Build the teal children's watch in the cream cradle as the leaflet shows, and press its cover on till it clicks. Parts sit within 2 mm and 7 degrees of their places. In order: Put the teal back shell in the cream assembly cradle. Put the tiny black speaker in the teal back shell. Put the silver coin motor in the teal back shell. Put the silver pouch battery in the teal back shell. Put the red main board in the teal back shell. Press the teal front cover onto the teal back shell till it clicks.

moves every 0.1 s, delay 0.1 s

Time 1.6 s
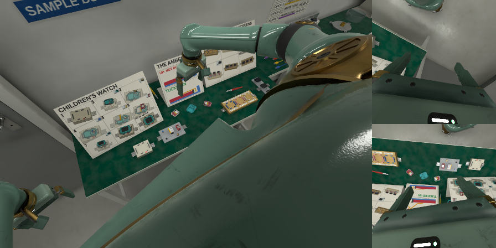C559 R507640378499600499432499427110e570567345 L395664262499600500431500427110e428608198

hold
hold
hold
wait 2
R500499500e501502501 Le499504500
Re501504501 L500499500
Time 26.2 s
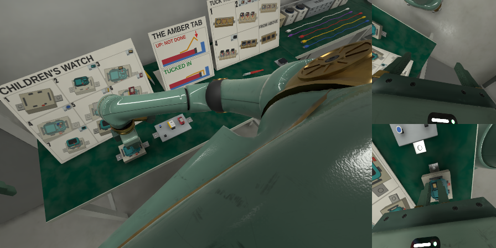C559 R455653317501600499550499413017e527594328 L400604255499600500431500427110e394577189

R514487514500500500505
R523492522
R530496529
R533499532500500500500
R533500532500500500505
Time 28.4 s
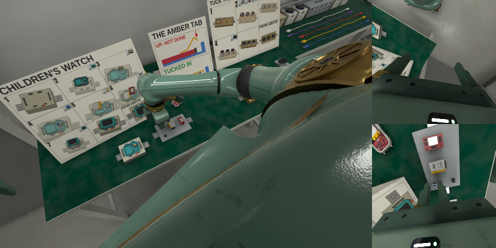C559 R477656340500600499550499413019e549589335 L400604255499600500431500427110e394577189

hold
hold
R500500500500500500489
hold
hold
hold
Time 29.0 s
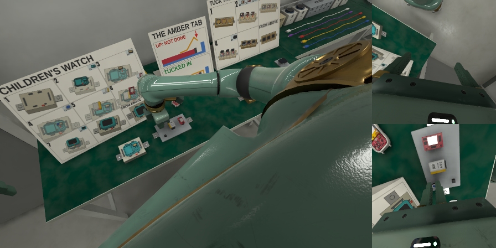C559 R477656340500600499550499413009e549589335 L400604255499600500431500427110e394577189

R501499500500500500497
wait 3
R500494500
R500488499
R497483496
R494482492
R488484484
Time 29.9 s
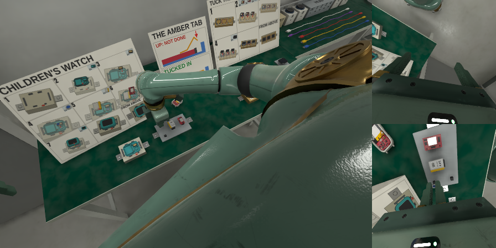C559 R476652339500600499549499413009e549588336 L400604255499600500431500427110e394577189

R482489476
R476495468e475510491
R472498465
R473500465
R476501468
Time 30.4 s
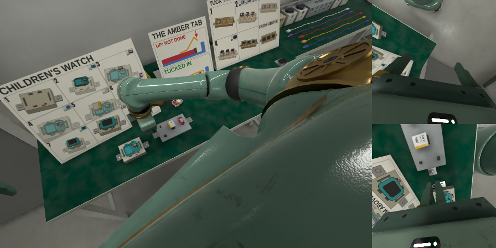C559 R466648326500600499549499413009e539590334 L400604255499600500431500427110e394577189

R481504474
R486506481
R492509489
R497510495
hold
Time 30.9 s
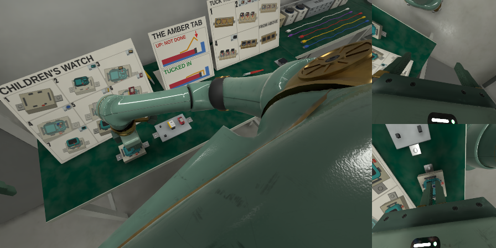C559 R457650314501600499549499413009e529594329 L400604255499600500431500427110e394577189

hold
hold
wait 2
R500501500
R500503500
R500503499
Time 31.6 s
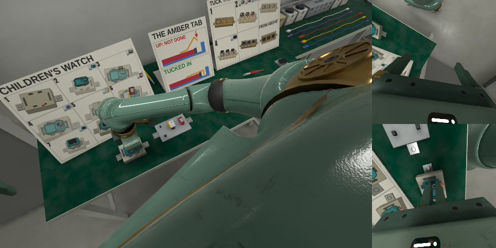C559 R457652314500600499549499413009e529594328 L400604255499600500431500427110e394577189

R501503499
R501502500
R500502500
R500501500
R500500500
hold
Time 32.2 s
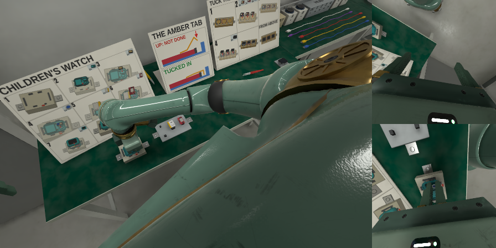C559 R457654314500600499550499413009e529595327 L400604255499600500431500427110e394577189

hold
hold
hold
hold
R500500500500500500508
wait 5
R501494500
R503488501501500500500
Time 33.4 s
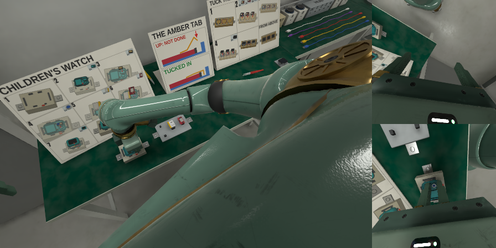C559 R457653314500600499549499413017e529595327 L400604255499600500431500427110e394577189

R508484506
R515486512500500500526
R523491521
R530496528
R536499532
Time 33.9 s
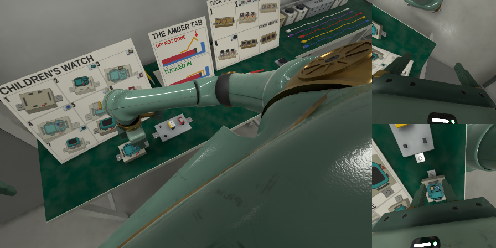C559 R463647319500600500549500413043e535591332 L400604255499600500431500427110e394577189

R539500533
R537500533
R535501531
R528503525
R522506518
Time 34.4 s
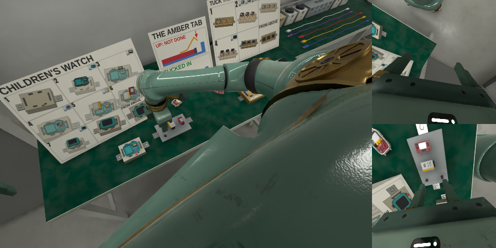C559 R481647336500600499550499413043e554585338 L400604255499600500431500427110e394577189

R513508511
R506509505
R501506501500499500500
hold
hold
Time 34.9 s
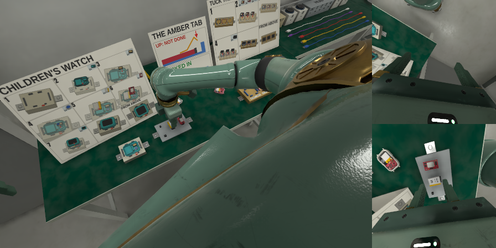C559 R488651341500600499550499413043e560584338 L400604255499600500431500427110e394577189

hold
R500503499
R501506499
R501509499
R501509500e500507495
R501507500
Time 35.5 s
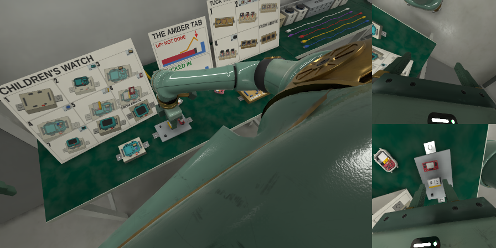C559 R488654341500600499550499414043e559585337 L400604255499600500431500427110e394577189

R500504500
R500502499
hold
hold
hold
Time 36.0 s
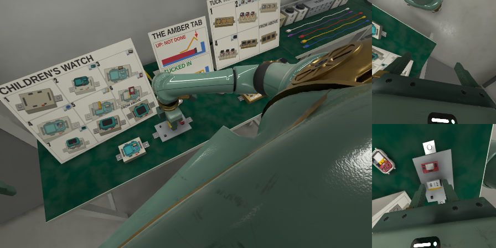C559 R488656341500600499550499414043e559586336 L400603255499600500431500427110e394577189

R500500500500500500485
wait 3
R500500500500500500495
hold
hold
R500493500
R500487499500497500500
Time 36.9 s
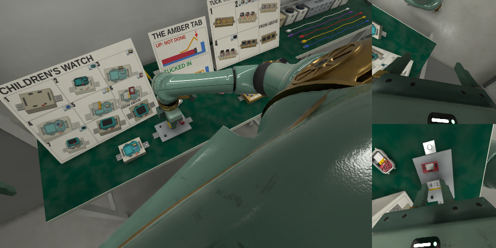C559 R488656341500600499550499414031e559586336 L400603255499600500431500427110e394577189

R497482497500483500500
R493481494500467500500
R488484491500460500500
R483489488500459500500
R481495486500459500500
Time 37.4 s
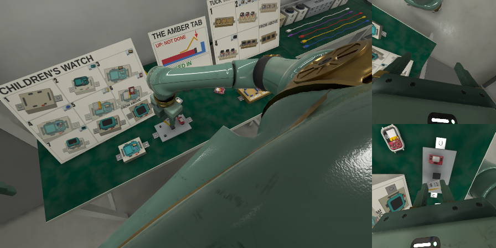C559 R485648339500600500580500440031e557584339 L400603255499600500431500427110e394577189

R480498485500458500500
R481499485500459500500
R481499485500459500500
R481500484500459500500
R480499484500458500500e480507494
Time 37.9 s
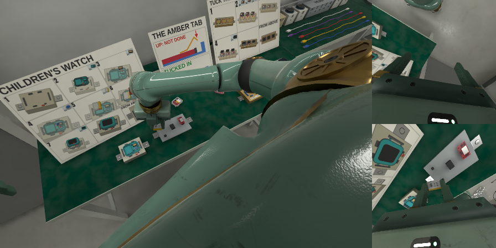C559 R476646331501600500599499511031e547586338 L400603255499600500431500427110e394577189

R480499485500459501500
R480499485500458501500
R481500485500458500500
R481500485500458500500
R480500485500459501500
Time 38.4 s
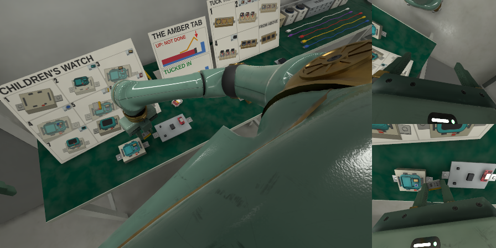C559 R465647323501600501564499577031e536588335 L400604255499600500431500427110e394577189

R480500485500458501500
R480500486500459500500
R480500486500459500500
R482503486500459500500e481504490
R484505487500461501500
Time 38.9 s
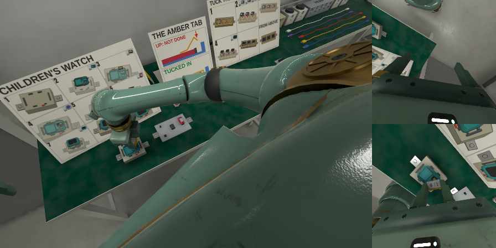C559 R455647316501600501494499600031e525589332 L400604255499600500431500427110e394577189

R490508491500472501500
R495509496500483501500
R499507499500492500500
hold
hold
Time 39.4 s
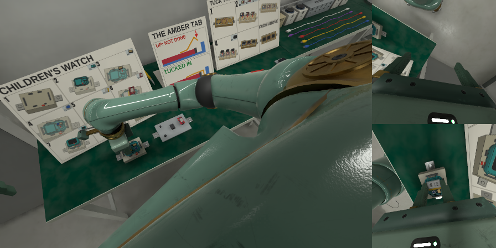C559 R450651313500600501451499587031e520590328 L400603255499600500431500427110e394577189

hold
hold
R501499500500499500500
R501500500
R501502500500499500500
R501503500500499500500
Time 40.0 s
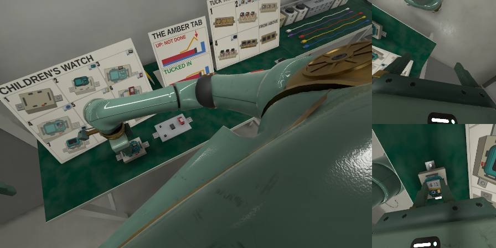C559 R450651313500600501451499587031e520590329 L400603255499600500431500427110e394577189

R501503499
R500503499
R500503500
R500502500
R501502500
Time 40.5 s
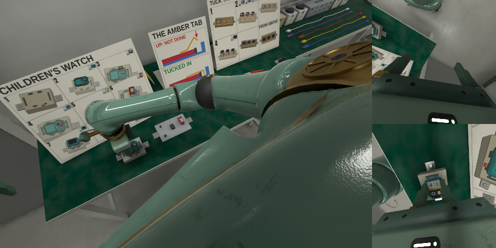C559 R450653313500600501450499586031e520591328 L400603255499600500431500427110e394577189

hold
R501501500
hold
hold
hold
R500500499500500500515
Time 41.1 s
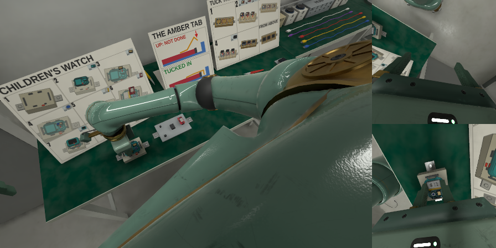C559 R450653313500600501450499586031e521591328 L400603255499600500431500427110e394577189

R500500499500500500508
hold
hold
hold
R500496500
R501490501
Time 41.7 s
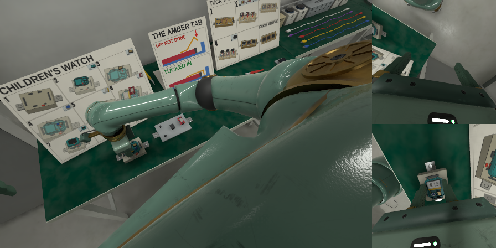C559 R450653313500600501450499586039e520591328 L400603255499600500431500427110e394577189

R504485503500505500500
R509484507500513500493
R518487513500521500500
R527492519500526500500
R535496524500531500500
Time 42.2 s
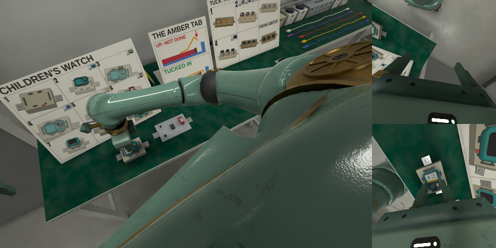C559 R454647316499600501465499594032e525589332 L400603255499600500431500427110e394577189

R540498528500536500500
R543500530500538499500e544494510
R544500531500539499500
R545500530500540500500
R545500531500540500500
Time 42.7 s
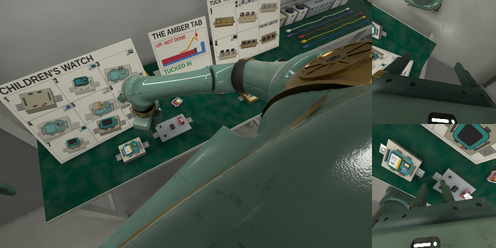C559 R475646330500600501528499596032e546585338 L400603255499600500431500427110e394577189

R542501528499536499500
R538501525500533499500
R529504520500527500500
R522508515500521500500
R513510509500515500500
